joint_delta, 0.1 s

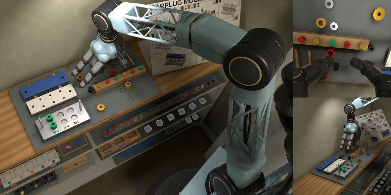R joints 17 18 22 99 -7 64 -70, 677 5 105, 0 1 -100, 23 97 1, 32, tips 0 -28 176, 30 125 157, 0 27 178, -30 122 159. Torso joints 260. Camera 187 508 1108, 25 -44 -86, -74 -66 12

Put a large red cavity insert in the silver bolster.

R511504494512496483486500t500500500i500500500m500500500r500503497
